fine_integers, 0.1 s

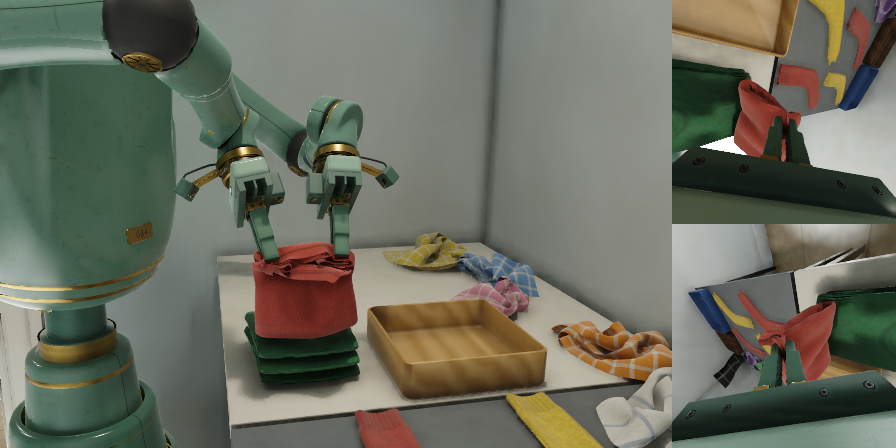R 404 -51 989, 51 -40 -76, -44 64 -63, 7. L 483 6 989, 27 -57 -78, 44 -64 63, 7. Base. Camera 774 -744 1222, -36 90 -24, 93 37 1
40358,-5078,98886,-8643,24950,-8158,715,48300,589,98855,23678,6856,1383,690,0,0,0

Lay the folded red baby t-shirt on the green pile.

40195,-4920,98488,-8611,24498,-9022,444,48218,704,98345,22969,6592,1666,444,-5,6,-4
